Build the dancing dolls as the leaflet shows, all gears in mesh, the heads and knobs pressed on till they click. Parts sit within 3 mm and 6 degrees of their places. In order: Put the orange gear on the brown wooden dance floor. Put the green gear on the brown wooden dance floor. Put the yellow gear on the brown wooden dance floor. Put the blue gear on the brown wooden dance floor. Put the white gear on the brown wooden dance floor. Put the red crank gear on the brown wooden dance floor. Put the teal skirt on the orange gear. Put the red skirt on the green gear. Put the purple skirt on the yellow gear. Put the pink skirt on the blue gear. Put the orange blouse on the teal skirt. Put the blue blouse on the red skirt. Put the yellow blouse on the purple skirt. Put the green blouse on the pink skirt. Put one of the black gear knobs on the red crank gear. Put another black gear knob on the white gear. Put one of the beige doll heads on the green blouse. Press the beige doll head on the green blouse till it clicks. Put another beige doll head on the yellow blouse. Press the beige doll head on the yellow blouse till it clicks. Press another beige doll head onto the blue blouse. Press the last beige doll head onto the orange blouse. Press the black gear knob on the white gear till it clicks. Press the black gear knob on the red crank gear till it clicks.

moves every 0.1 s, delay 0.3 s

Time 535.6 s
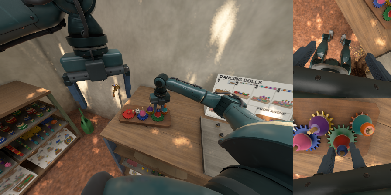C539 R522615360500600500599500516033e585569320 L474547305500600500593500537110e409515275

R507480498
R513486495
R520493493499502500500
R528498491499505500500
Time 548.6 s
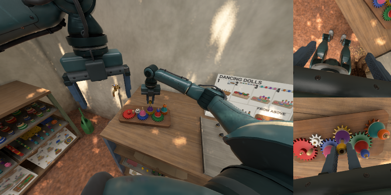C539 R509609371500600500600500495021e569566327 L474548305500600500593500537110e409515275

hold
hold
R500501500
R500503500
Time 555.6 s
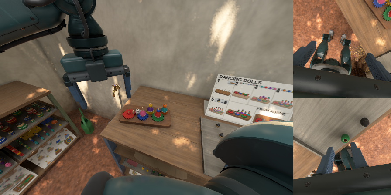C539 R590627278484598489560500420037e622508254 L474548305500600500593500537110e409515275

R499514501
R500510501
R500507501
hold
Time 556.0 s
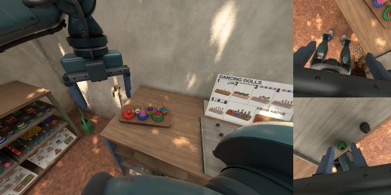C539 R591634278484598488560500420037e624513260 L474548305500600500593500537110e409515275

hold
hold
R501500500500500500492
hold
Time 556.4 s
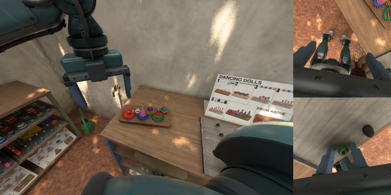C539 R590636278484598488560500420037e624515261 L474548305500600500593500537110e409515275

R500500500
R500500500500500500492
hold
R500500500500500500492
hold
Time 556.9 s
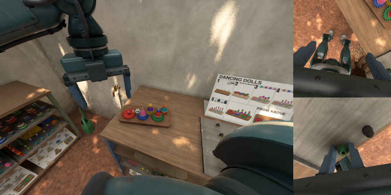C539 R591636278484598488560500420029e624515261 L474548305500600500593500537110e409515275

hold
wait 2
R500497500
R500493500500499500500
R500487501500498500500e497491489
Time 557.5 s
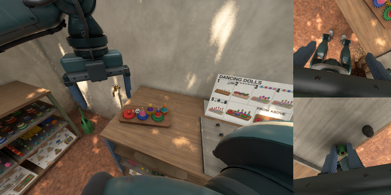C539 R591636278484598488560500420022e624515261 L474548305500600500593500537110e409515275

R499481503500497500500
R496476508500496500500
R494472514500495500500
R491473524500494500500
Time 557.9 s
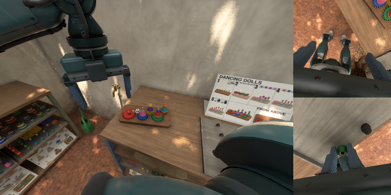C539 R591630278485598488562500422022e623511257 L474548305500600500593500537110e409515275

R488475533500492500500
R485478539500491500500
R484479541500490500500
R482480541500490500500e508522519
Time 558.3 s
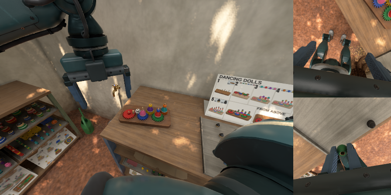C539 R587619288486598487569500428022e622508255 L474548305500600500593500537110e409515275

R481480539500489501500
R478481537500488501500
R475482536500488500500
R470486535500488500500
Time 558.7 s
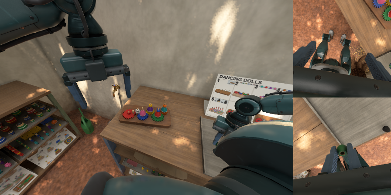C539 R581611303488598485578500438022e624513260 L474547305500600500593500537110e409515275

R466490534500488500500
R463492531500487500500
R462492528501487500500
R460495526501488500500
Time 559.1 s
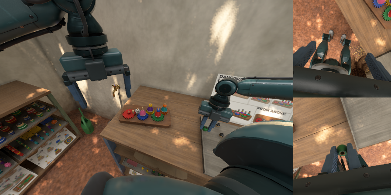C539 R570603318491598482588500453022e625526274 L474547305500600500593500537110e409515275

R459498524500488500500e465548545
R458499523500487499500
R458499522501487500500
R456501521500488500500e458514535
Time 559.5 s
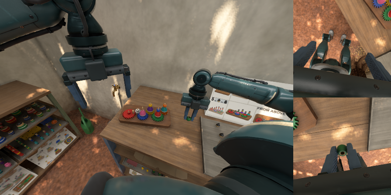C539 R553601331494598481595500470022e618550294 L474547305500600500593500537110e409515275

R456500522500489500500e459498534
R455499522501490500500e460489532
R455498521501490501500e459486529
R455497520500490501500e458485525
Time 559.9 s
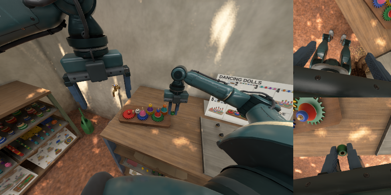C539 R533601342499598480600499490022e596563315 L474548305500600500593500537110e409515275

R457497520500491500500e456486521
R460498520501493500500
R464499519501494501500
R470499517500495501500
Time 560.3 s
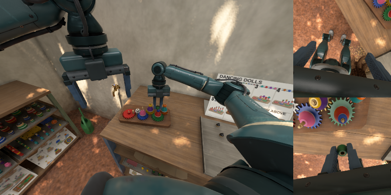C539 R514599351502598480600499505022e578556327 L474547305500600500593500537110e409515275

R476499515500497500500
R481504512
R486509508
R492513505501500501500
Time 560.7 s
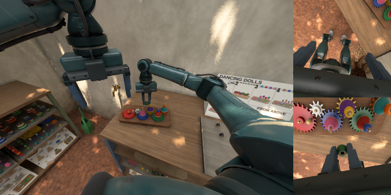C539 R501599359503598480599499512022e562554331 L474547305500600500593500537110e409515275

R497514503
R500513501
R500511500
R500508500
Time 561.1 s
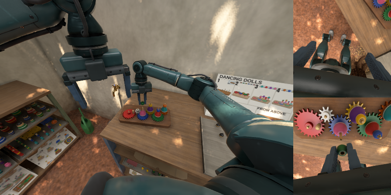C539 R497603361503598481599499512022e557556331 L474547305500600500593500537110e409515275

R500505501
hold
R500501500
hold
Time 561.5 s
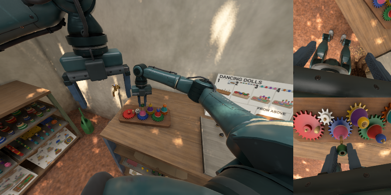C539 R497607362503598481599500512022e557558331 L474547305500600500593500537110e409515275

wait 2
R500502501
R500503501
R499504500
R499504500
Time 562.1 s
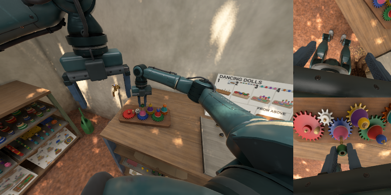C539 R497607362503598481599500512022e557558331 L474547305500600500593500537110e409515275

R500504500
hold
R500501500
hold
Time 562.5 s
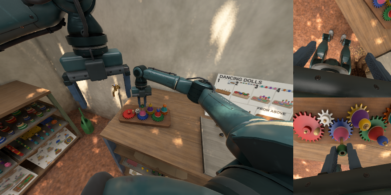C539 R496609362503598481599500512022e557559330 L474547305500600500593500537110e409515275

hold
R500502500
R501503500
R500504500
R500503501
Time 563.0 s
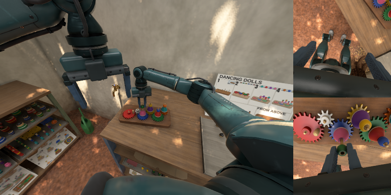C539 R496609362503598481599500512022e557559330 L474547305500600500593500537110e409515275

R500503500
R500503500
hold
R500501500
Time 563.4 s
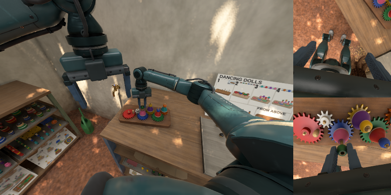C539 R496611362503598481599500512022e557559330 L474547305500600500593500537110e409515275

hold
hold
R500502500
R500504500
R500505500
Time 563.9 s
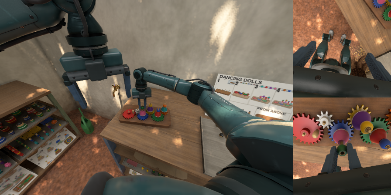C539 R496612362503598481599500512022e557560330 L474547305500600500593500537110e409515275

R500504500
R500504500
R500505500
R500505500
